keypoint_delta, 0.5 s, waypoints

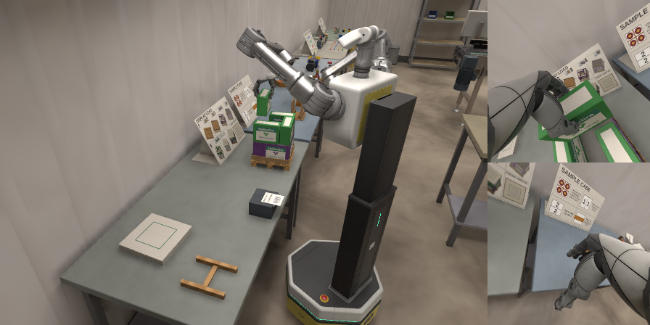R 444 793 1964, 0 100 0, -65 0 76, 95, tips 9 -6 134, 24 103 137, 7 108 135, -11 108 132. L 115 611 1744, 0 100 0, 97 0 -26, 51, tips 13 -16 134, 25 -83 135, 6 -84 136, -11 -84 132. Base. Camera 986, 0 51 86, 100 0 0

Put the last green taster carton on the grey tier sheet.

R499500500504499496498499503t500500500i500505498m500500500r500500500 L494572490487499506515499499t501461489i498522495m500513497r500506499 B500500500
